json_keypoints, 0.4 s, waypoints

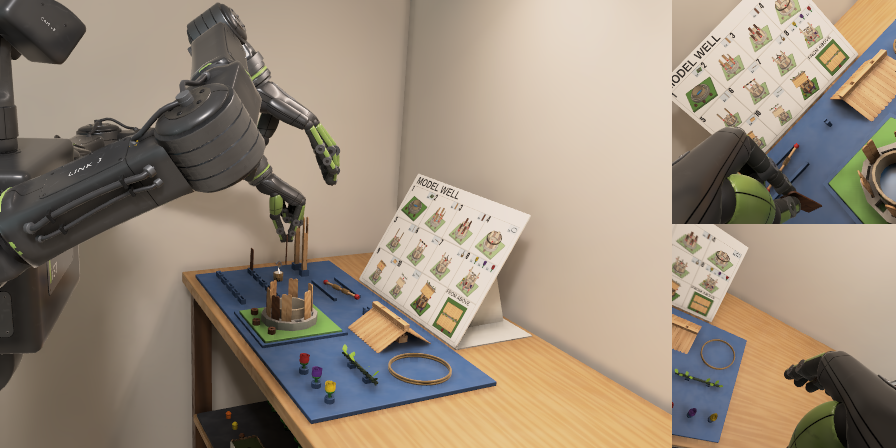R 427 9 392, 0 0 -100, 100 0 0, 96, tips 15 -12 123, 21 106 124, 4 106 125, -13 107 122, -28 104 102. L 468 455 166, 2 -1 -100, -100 -4 -2, 0, tips 15 -39 125, 17 -52 126, 7 -44 66, -10 -41 59, -22 -41 54. Base. Camera 329 -1023 601, 16 95 -26, 99 -15 4
{"right": {"points": [426.8, 8.9, 512.4, 368.6, 8.6, 392.5, 484.6, 8.6, 392.3], "thumb": [15.0, -11.9, 123.1], "index": [21.1, 105.6, 124.2], "middle": [4.0, 106.2, 125.3], "ring": [-12.5, 106.7, 121.6], "little": [-28.1, 104.4, 102.2]}, "left": {"points": [465.8, 456.0, 286.3, 458.3, 454.4, 166.1, 478.2, 455.3, 166.5], "thumb": [14.9, -39.2, 124.7], "index": [16.5, -51.6, 125.7], "middle": [6.7, -43.6, 66.0], "ring": [-10.2, -40.8, 59.2], "little": [-21.7, -40.6, 53.5]}, "base": [0.0, 0.0, 0.000]}

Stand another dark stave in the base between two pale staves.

{"right": {"points": [426.8, 8.8, 512.4, 368.6, 8.5, 392.5, 484.6, 8.5, 392.4], "thumb": [14.9, -11.9, 123.1]}, "left": {"points": [503.4, 346.8, 278.0, 498.1, 346.8, 157.7, 518.0, 344.4, 158.5], "thumb": [15.5, -46.8, 122.3], "index": [17.6, -45.4, 123.2], "middle": [6.6, -43.6, 65.9], "ring": [-10.0, -40.6, 59.8], "little": [-21.2, -40.0, 54.0]}, "base": [0.0, -0.1, 0.000]}
